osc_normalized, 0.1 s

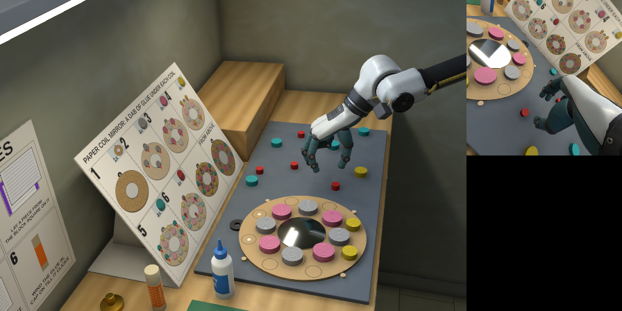R 369 -460 65, 0 1 -100, 100 5 0, 41, tips 15 19 124, 24 75 126, 7 75 125, -10 40 66, -21 39 59. Base. Camera 465 486 684, 10 -84 -53, -99 -8 -7

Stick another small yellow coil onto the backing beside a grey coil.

[-0.009, -0.094, 0.000, 0.005, 0.004, -0.113, 0.14, 0.000, 0.000, 0.000, 0.000, 0.000, 0.000, 0.000, 0.000, 0.000, 0.000, 0.000, 0.000, 0.000, 0.000, 0.000, 0.000, 0.000, 0.000]
